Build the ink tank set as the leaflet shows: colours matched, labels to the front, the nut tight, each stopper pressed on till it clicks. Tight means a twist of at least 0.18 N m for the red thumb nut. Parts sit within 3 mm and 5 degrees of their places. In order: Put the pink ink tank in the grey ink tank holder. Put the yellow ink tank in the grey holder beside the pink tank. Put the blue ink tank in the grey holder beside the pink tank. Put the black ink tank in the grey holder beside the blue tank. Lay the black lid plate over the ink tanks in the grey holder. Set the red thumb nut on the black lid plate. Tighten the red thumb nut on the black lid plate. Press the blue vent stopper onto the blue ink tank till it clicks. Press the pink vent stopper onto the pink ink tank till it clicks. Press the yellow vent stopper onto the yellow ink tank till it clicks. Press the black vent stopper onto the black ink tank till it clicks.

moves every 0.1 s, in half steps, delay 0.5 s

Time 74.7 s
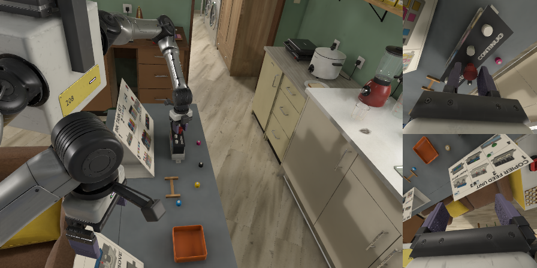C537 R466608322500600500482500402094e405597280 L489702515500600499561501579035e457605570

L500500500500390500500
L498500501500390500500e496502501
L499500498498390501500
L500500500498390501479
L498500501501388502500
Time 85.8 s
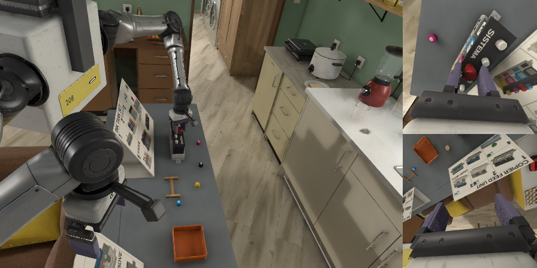C537 R466608322500600500482500402094e405597280 L489703515501600499414500449035e466598567

L499500498498390501500
L501500498498390501500
L500500500501386502500
L500500500501386502500e496506501
L500500500501388502500
L500500500500388500500
L501500502500388500500
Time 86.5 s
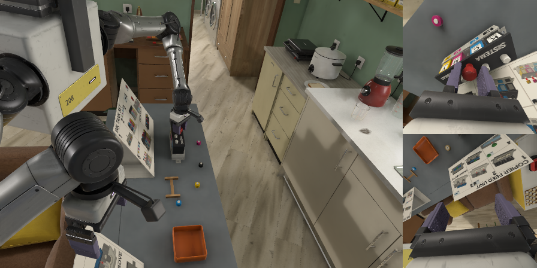C537 R466608322500600500482500402094e405597280 L489703515501600499462499408035e463600569

L502500501500388500500
L502500499501388502500
L500500500499388502500e496502501
L500500500500386500500
L500500500500386500500
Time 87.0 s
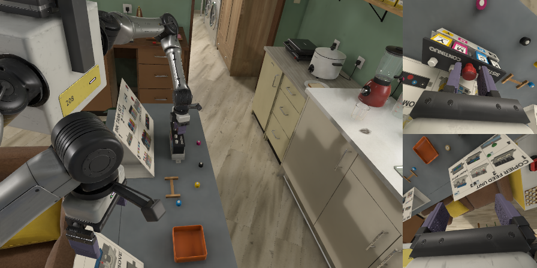C537 R466608322500600500483500402094e405598280 L488703515500600500561500421035e461602569

L499502498501388502500
L502500499499388502500
L502500499500388500500
L498500501500388500500
L498500501500386500500e496502501
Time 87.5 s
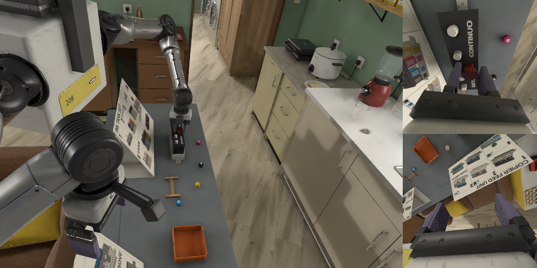C537 R466608322500600500482500402094e405597280 L489703515500600500599500513035e459604570

L500500500501386502500
L500500500499388502500
L498500499498388501500
L498500501500388500500
L500500500500388500500
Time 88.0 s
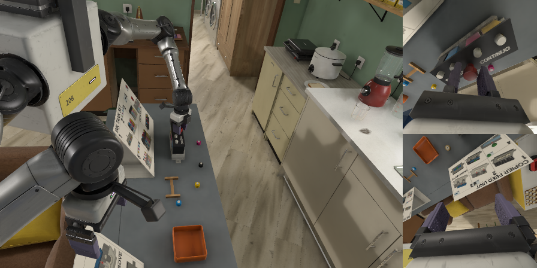C537 R466608322500600500483500402094e405597280 L489703515500600499539501592035e457605570

L502500499501386502500e498502501
L500500500501388502479
L502500499500388500500
L498500501500396500500
L500500500500434500500
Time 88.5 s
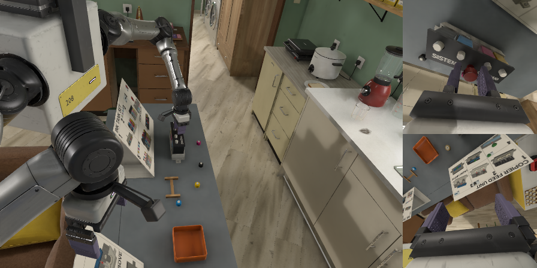C537 R466608322500600500482500402094e405597280 L489703515500600498432501573035e455607571

L500500500500484500500
L500500500500542500500
L498500501500588500500
L498500501500608500500e510490499
L498500501500612500500
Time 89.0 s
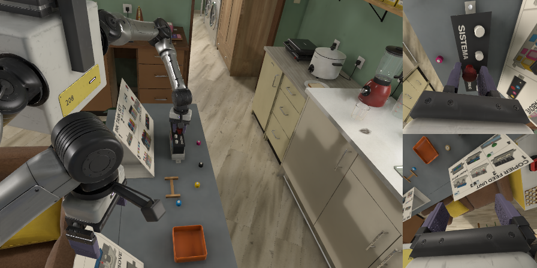C537 R466608322500600500483500402094e405597280 L489703515501600499400501492026e454608571

L498500501499612498500
L498500501499612498500
L500502500499612498500
L500502500499612498500
L500502500499612498500e510492497
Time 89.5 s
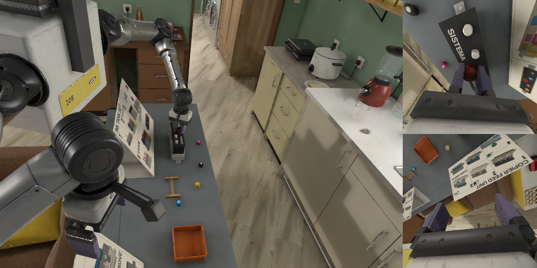C537 R466608322500600500482500402094e405597280 L489703515500600499414501552024e455607571

L502502499499612498500
L501502498499612498500
L501502498499612498500
L501502498499612498500
L501502498499612498500
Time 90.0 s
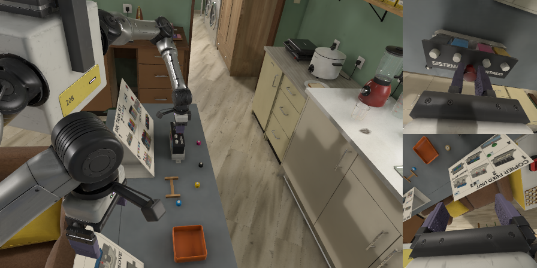C537 R466608322500600500483500402094e405597280 L489703515500600499501501600024e457605570

L501502498499612498500e512492497
L501502498499612498500
L499502496499612498500
L499502496499612498500
L499502496499614498500
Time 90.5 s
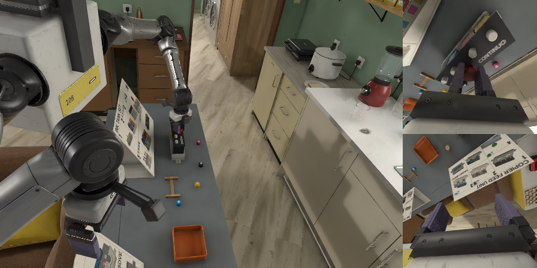C537 R466608322500600500483500402094e405597280 L489703515499600499591501541024e458604570

L499502496499614498500
L499502496498612499500e512490497
L499502496498612499500
L498502499498612499500
L498502499498612499500
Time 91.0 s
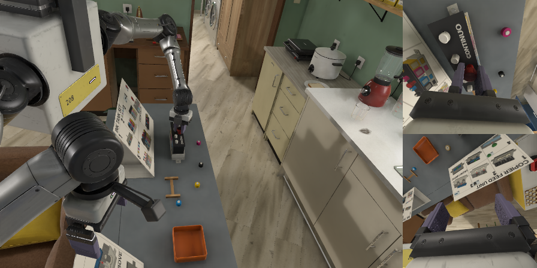C537 R466608322500600500482500402094e405597280 L489703515499600500587501451024e461602569

L498502499498612499500
L498502499498614499500e512488497
L498502499498612501500
L498502501498606501515
L498502501498570501511
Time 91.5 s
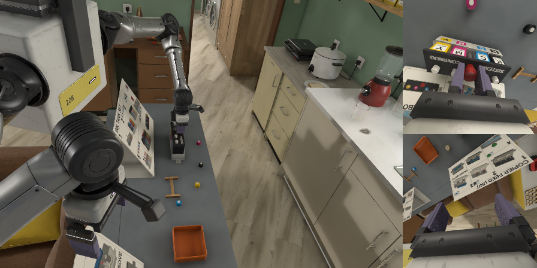C537 R466608322500600500482500402094e405597280 L489703515500600501502501400024e463600568

L498502501500532500500
hold
hold
hold
hold
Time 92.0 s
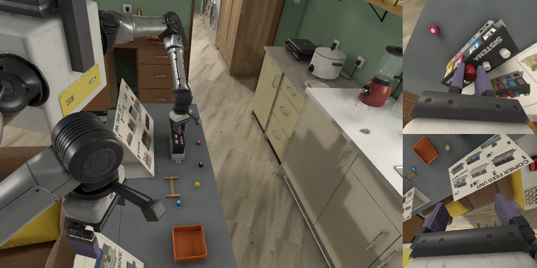C537 R466608322500600500482500402094e405597280 L489703515501600499416500446024e466598567

hold
hold
hold
L500500500498456501500
L498500501498412501500
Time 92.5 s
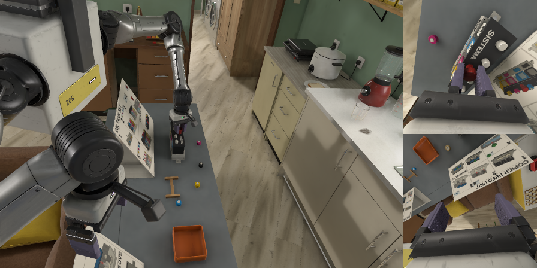C537 R466608322500600500483500402094e405597280 L489703515501600499413500450033e466598567

L498500501501394502500
L500500500501392502500
L502500499501392502500e493504504
L500500500500394500500
L502500499500394500500
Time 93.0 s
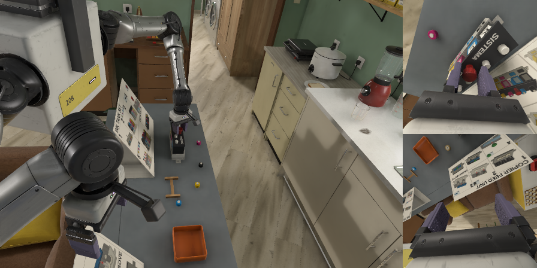C537 R466608322500600500483500402094e405597280 L489703515501600499433500425035e464599568

L500502500501394502500
L500502500501392502500
L500500500500392500500
L500500500500394500500e498502501
L500500500500394500500
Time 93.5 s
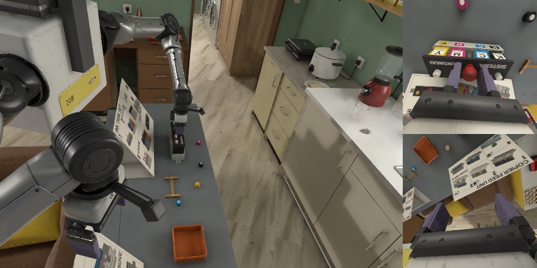C537 R466608322500600500482500402094e405597280 L489703515500600499526499403035e462601569

L502500499500392500500
L498500501499392502500
L500500500499392502500
L500500500501394502500
L499500498500394500500
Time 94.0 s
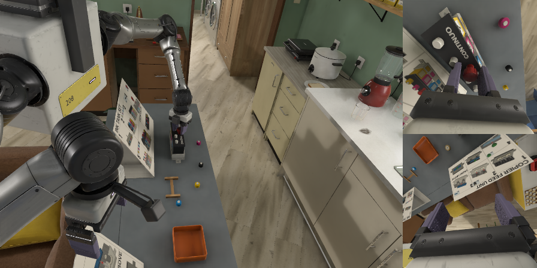C537 R466608322500600500483500402094e405597280 L489704515500600500595500469035e460603569

L499498498500392500500
L500500500501392502500e498502501
L500500500501394502479
L502500499500394500500
L498500501500400500500
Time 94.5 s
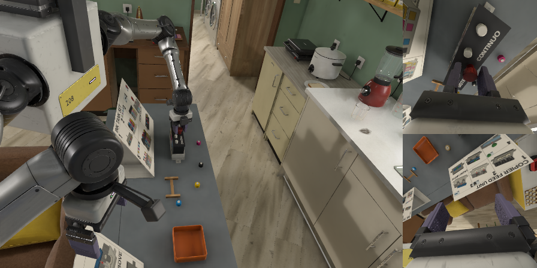C537 R466608322500600500482500402094e405597280 L489704514500600499571501570035e458605570

L498500501500436500500
L500500500500482500500
L499500498498540501500
L499500498498584501500
L499502498499604498500e510492497
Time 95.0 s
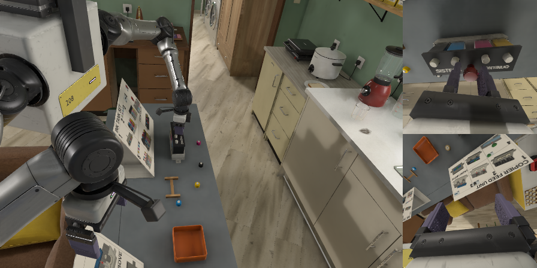C537 R466608322500600500483500402094e405597280 L489703515500600499492501600032e456606570

L499502498499606498500
L499502498500606500500
L499502498500606500500
L501502498500606500500
L501502498499606498500
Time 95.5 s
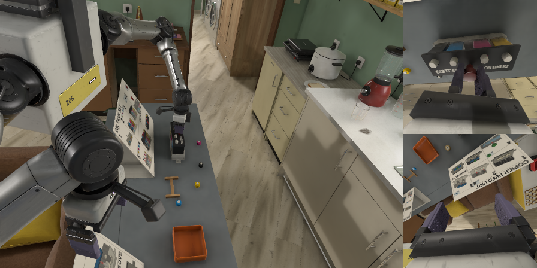C537 R466608322500600500482500402094e405597280 L489703515500600499541501591024e457605570

L501502496499606498500e513492496
L501502496499606498500
L501502496499606498500
L499502496499606498500
L499502498499606498500
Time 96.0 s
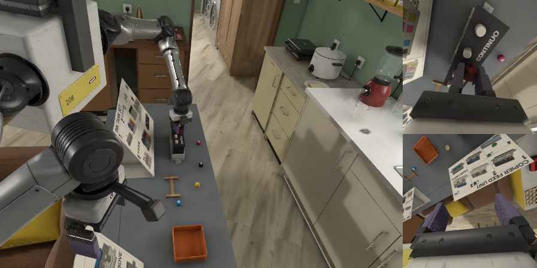C537 R466608322500600500483500402094e405597280 L489703515499600499596501527024e459604570

L499502498499606498500
L499500498498606499500
L499500498498606499500e510490497
L499500498498608499500
L499500498498608499500
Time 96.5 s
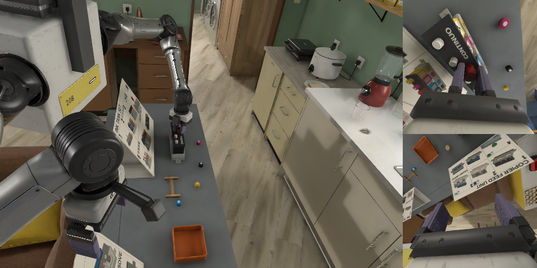C537 R466608322500600500482500402094e405597280 L489704515499600500576501435024e461602569

L499500498498608499500
L499500498498600499500
L499500498498564499500
L499500498498526501500
hold
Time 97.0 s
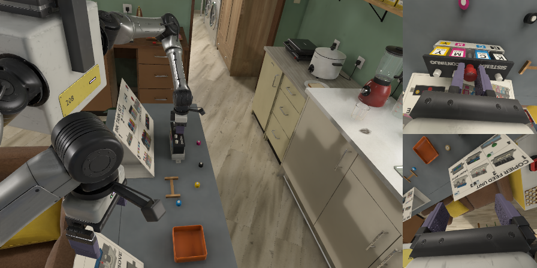C537 R466608322500600500482500402094e405597280 L489704515500600500488500401024e463601568

hold
L500500500500502500514
L500500500500502500512
hold
hold
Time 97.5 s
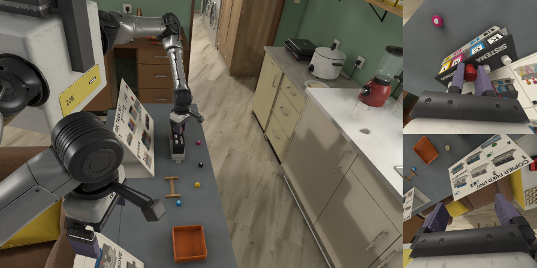C537 R466608322500600500483500402094e405597280 L489704515501600500444500417024e464600568

L500496500
L499478498
L499460496e487478512
L501456483500494500500e497480505
L503466462500488500500
L504492430500474500500
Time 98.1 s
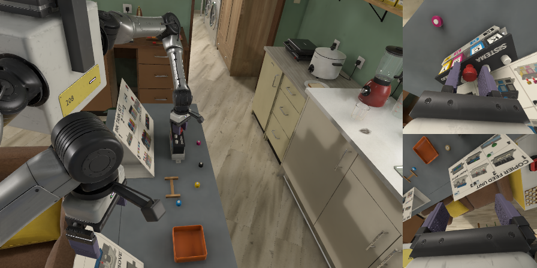C537 R466608322500600500482500402094e405597280 L489703515501600500444500417036e464600568

L508514408500458500500
L507528398500442500500
L505530398500430500500
L504530403500424500500
L505530411500424500500
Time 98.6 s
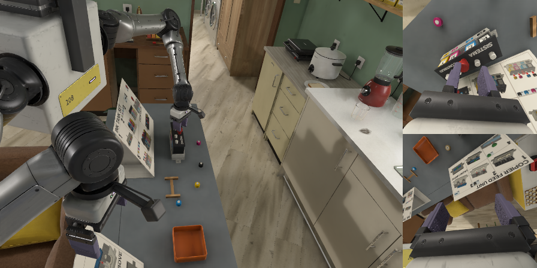C537 R466608322500600500482500402094e405597280 L489695507501600500452500412036e467598567

L504528415500424500500e534556438
L505528417500424500500e527556438
L509528418500422500500e520558435
L509530418500424500500e514560435
L510532416500424500500e509560431
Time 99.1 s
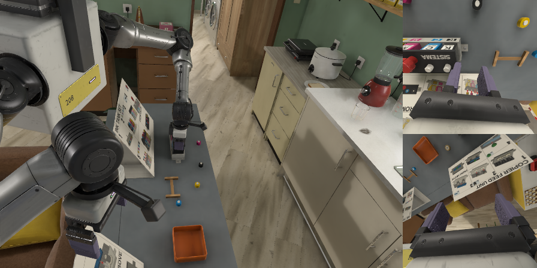C537 R466608322500600500482500402094e405597280 L491704479501600500520500402036e481614550

L510532414500424500500e506560427
L511532405499426498500e501560418
L512536398499428498500e496562409
L510538399498438501500e493554408
L509538412500454500500
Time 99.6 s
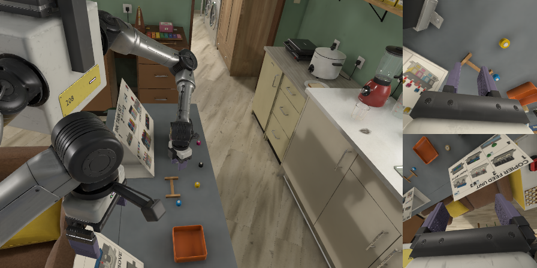C537 R466608322500600500482500402094e405597280 L493711458500600501574501433036e487630532

L508534437499472498500
L503530462499486498500
L502518485
L500504494
L499498498
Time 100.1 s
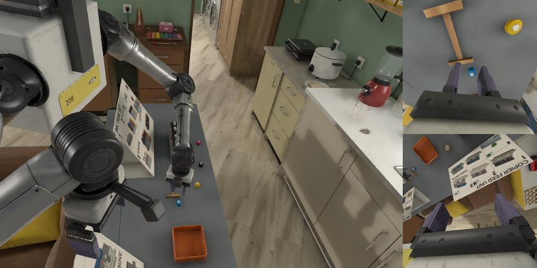C537 R466608322500600500482500402094e405597280 L496721433499600501599501486036e486645508

hold
hold
L500500500
hold
hold
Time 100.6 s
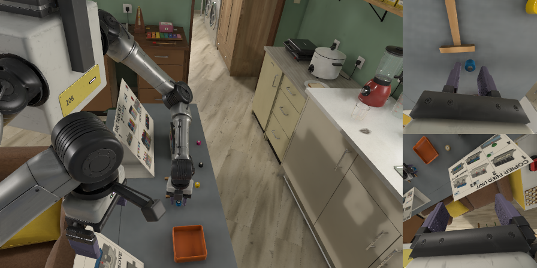C537 R466608322500600500483500402094e405597280 L496725427500600501600500493036e484648502

L500520500
L500536500499500502475
L498528499
L499508498500500500500
L502500499
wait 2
L501496502
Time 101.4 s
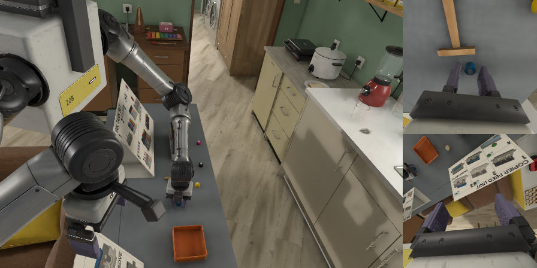C537 R466608322500600500482500402094e405597280 L496729427499600500600501492036e483649501

L501474504
L502450508
L499438519
L494438535
L490440557
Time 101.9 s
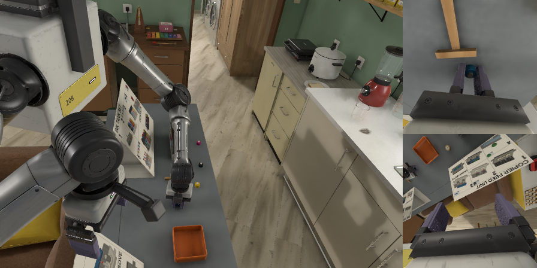C537 R466608322500600500482500402094e405597280 L496730427499600500600501492021e483649501

L487446575
L484458592e493460594
L481468606
L483470618
L483474624
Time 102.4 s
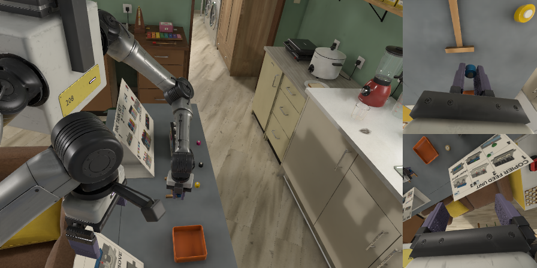C537 R466608322500600500483500402094e405597280 L495716433500600500600500492021e486643512

L484476622
L482478622
L478480621
L477484619
L479490611
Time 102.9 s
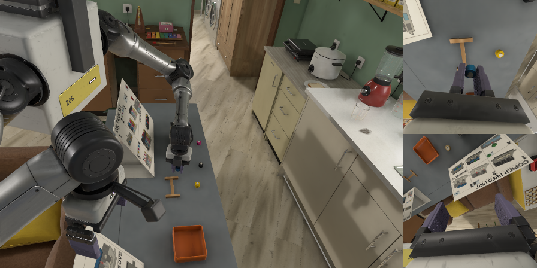C537 R466608322500600500483500402094e405597280 L491705460499600500600501492021e479631540

L484498599
L490512570
L496524543
L501518518
hold
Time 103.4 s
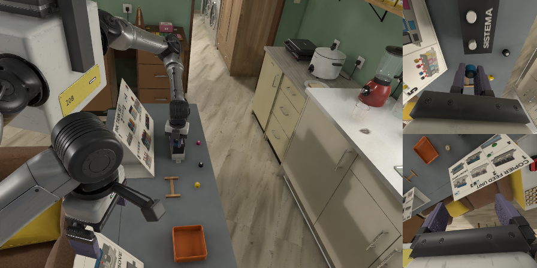C537 R466608322500600500483500402094e405597280 L486700492499600500600501492021e463615564

L502500501
hold
L504500499
hold
hold
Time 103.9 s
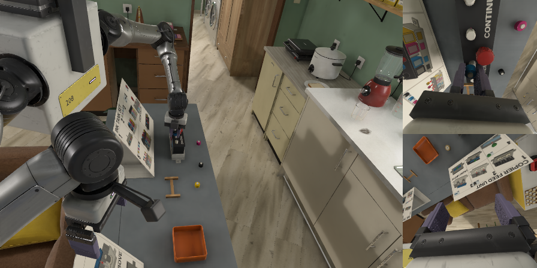C537 R466608322500600500482500402094e405597280 L484703506499600500600501492021e458611568

hold
hold
L502502501499500498500
L504502501
L502504499
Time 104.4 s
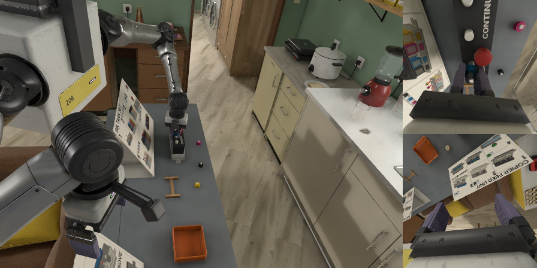C537 R466608322500600500483500402094e405597280 L485703506499600500600501492021e458611568

L502506499
L500510500
L500510500
L502512499
L502512499e507502496
L502512499
L500500500
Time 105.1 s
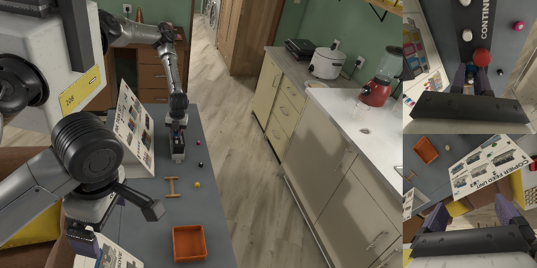C537 R466608322500600500482500402094e405597280 L485704506500600500600500492021e458611568

L502500499
hold
hold
hold
hold
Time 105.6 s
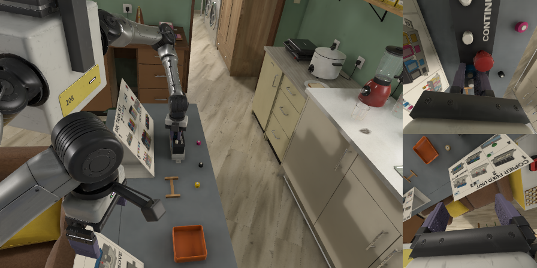C537 R466608322500600500483500402094e405597280 L485706506499600500600501492021e459612567

L502500499499500498515
L504500499499500498510
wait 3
L498500501
hold
L500484500
L502460501498500501507
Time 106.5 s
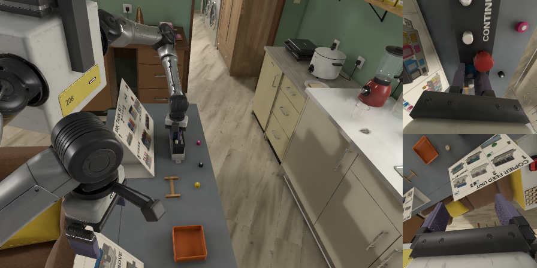C537 R466608322500600500482500402094e405597280 L485706506500600500600500492031e459612567

L509446508500498500500
L517446514501496502500
L532458522500492500500
L546476536500482500500
L560500547500470500500
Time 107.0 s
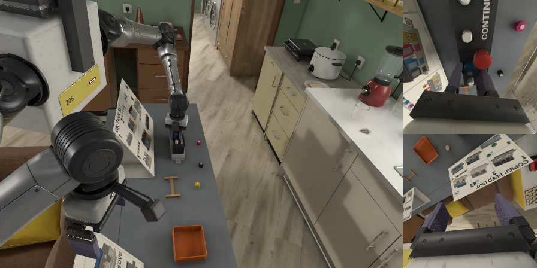C537 R466608322500600500482500402094e405597280 L486702506500600499600500492031e458610568

L572522554500460500500
L570538554501456502500
L565546551500454500500
L552554543500462500500
L538562530502472499500
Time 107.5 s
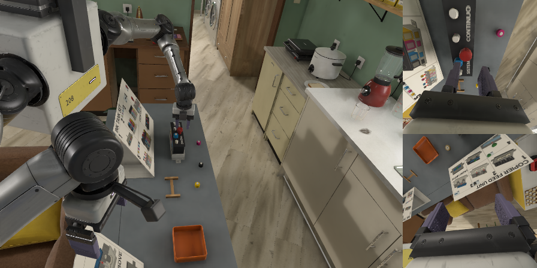C537 R466608322500600500482500402094e405597280 L495694513500600500600500506038e457604571

L526570517502484499500
L515578508
L507570502
L500556500
L500536500
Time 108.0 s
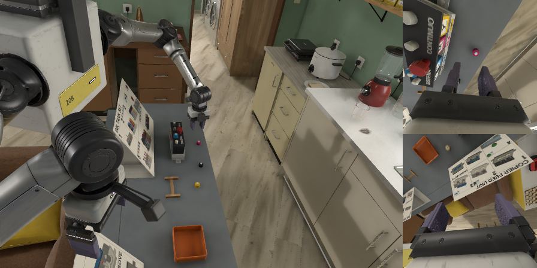C537 R466608322500600500482500402094e405597280 L511707526499600500591501541038e461610567

L500516500
L501504498
L501500498
hold
L499500498
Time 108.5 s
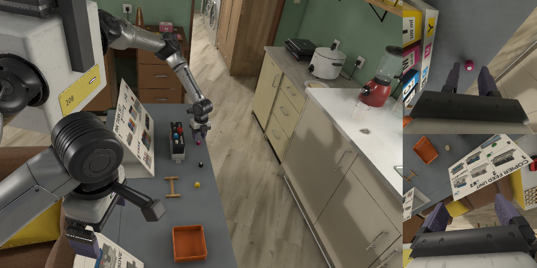C537 R466608322500600500483500402094e405597280 L513723527499600500590501543038e465620560

hold
hold
L500502500
L501514502
L499526502
L498528501
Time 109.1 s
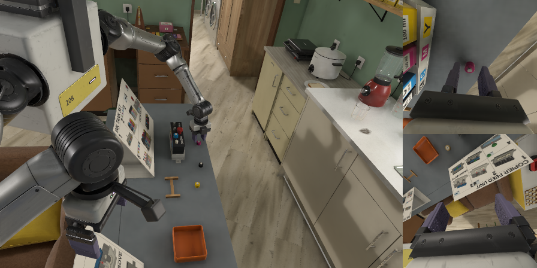C537 R466608322500600500482500402094e405597280 L513724526499600500590500543038e465620560

L499524498
hold
L500504500
Le508496498
L500500500500500500473
hold
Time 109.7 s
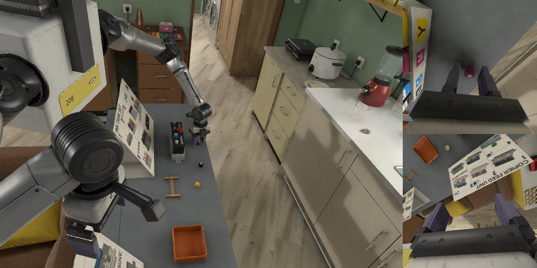C537 R466608322500600500482500402094e405597280 L513728526499600500590500543038e466624557

L500500500
hold
hold
hold
hold
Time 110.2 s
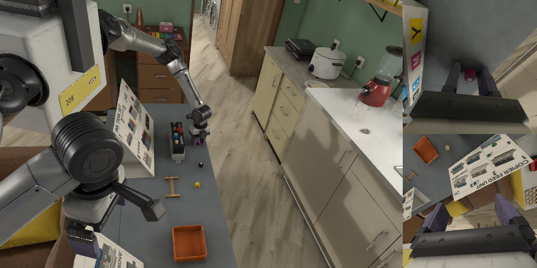C537 R466608322500600500483500402094e405597280 L513729526499600500590500543038e467623557

hold
L500484500
L501456502
L498432501
L491418498
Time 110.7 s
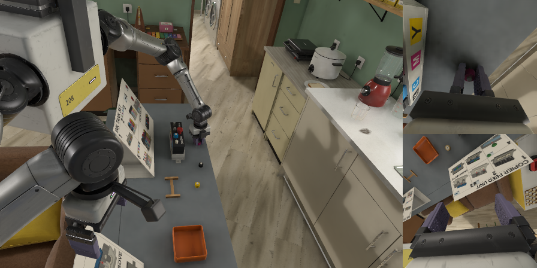C537 R466608322500600500482500402094e405597280 L513729526499600500590500543021e467623557

L477414492
L458414494
L437422492
L421432492
L413444488
